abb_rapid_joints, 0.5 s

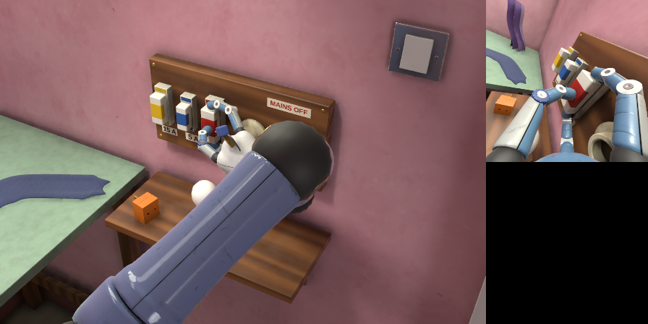R joints 32 56 32 98 87 62 -62, 639 160 1019, 41 91 1, 91 -41 0, 55, tips 0 7 136, 44 24 147, -43 24 147. Torso joints 530. Camera -210 -335 1672, 72 35 -60, 43 -90 0
MoveAbsJ [32.0,56.1,32.4,98.2,86.9,61.9,-61.7], vmax, fine, tool0;
g_MoveTo 55.0;
Set_thumb [0.0,7.1,136.4];
Set_index [44.0,24.2,147.3];
Set_middle [-42.8,24.4,147.3];
Set_torso [529.9];

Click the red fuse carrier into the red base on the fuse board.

MoveAbsJ [32.2,56.0,32.4,98.4,87.0,61.9,-61.8], vmax, fine, tool0;
g_MoveTo 93.6;
Set_thumb [0.0,-18.9,147.6];
Set_index [63.2,36.6,144.8];
Set_middle [-65.4,38.4,144.3];
